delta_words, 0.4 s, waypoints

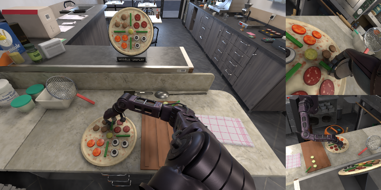R -179 607 387, 0 100 -1, -100 0 3, 5, tips 13 29 105, 20 46 106, 6 47 106, -8 36 47, -18 35 43. Base. Head -48 44. Camera 630, 0 70 71, 100 0 0

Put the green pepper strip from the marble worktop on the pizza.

R right 1 open 4t500497500i500503500m500503500r500500500l500500501 B500500500 E502501
